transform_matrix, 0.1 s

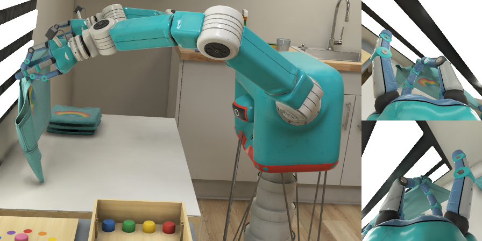R 747 -140 1090, 91 -1 -42, -42 0 -91, 0, tips 0 -8 121, 75 0 121, 0 5 119, -75 0 122. L 746 269 1079, 90 1 -44, 44 0 90, 0, tips 0 7 121, 75 0 122, 0 -4 119, -75 0 122. Base. Camera 486 1548 1343, -10 -96 -28, -99 8 8
right matrix: -0.003 -0.418 0.908 0.747 -1.000 -0.004 -0.005 -0.140 0.006 -0.908 -0.418 1.090; gripper: 0.000; thumb: 0.000 -0.008 0.121; index: 0.075 0.000 0.121; middle: 0.000 0.005 0.119; ring: -0.075 0.000 0.122
left matrix: -0.011 0.436 0.900 0.746 1.000 0.002 0.012 0.269 0.003 0.900 -0.436 1.079; gripper: 0.000; thumb: 0.000 0.007 0.121; index: 0.075 0.000 0.122; middle: 0.000 -0.004 0.119; ring: -0.075 0.000 0.122
base: 0.000 0.000 0.000

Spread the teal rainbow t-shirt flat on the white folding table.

right matrix: -0.003 -0.444 0.896 0.731 -1.000 -0.001 -0.004 -0.140 0.003 -0.896 -0.444 1.075; thumb: 0.000 0.015 0.102; middle: 0.000 -0.024 0.092; ring: -0.076 0.000 0.122
left matrix: -0.011 0.461 0.887 0.729 1.000 0.000 0.013 0.269 0.005 0.887 -0.461 1.064; thumb: 0.000 -0.016 0.102; middle: 0.000 0.025 0.091
